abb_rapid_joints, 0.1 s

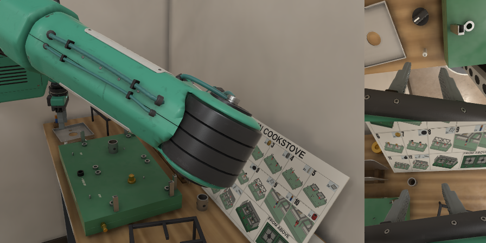R joints 58 61 -88 130 -147 69 -106, 485 -243 262, 48 6 -87, 9 -100 -1, 58. L joints -42 41 5 131 33 -84 2, 227 386 128, 0 0 -100, -35 -94 0, 50. Torso joints 887. Base. Camera 32 -901 717, 45 79 -42, 87 -48 3
T_ROB_R: MoveAbsJ [58.3,61.4,-88.4,129.9,-146.9,68.8,-106.5], vmax, fine, tool0;
T_ROB_R: g_MoveTo 57.6;
T_ROB_L: MoveAbsJ [-42.3,41.0,5.5,131.0,33.3,-84.1,1.9], vmax, fine, tool0;
T_ROB_L: g_MoveTo 50.0;
Set_torso [887.5];
Set_base [0.0,0.0,0.0];

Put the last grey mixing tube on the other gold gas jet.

T_ROB_R: MoveAbsJ [58.7,56.0,-88.0,124.6,-140.2,72.2,-105.3], vmax, fine, tool0;
T_ROB_R: g_MoveTo 51.3;
Set_base [0.2,0.1,0.0];
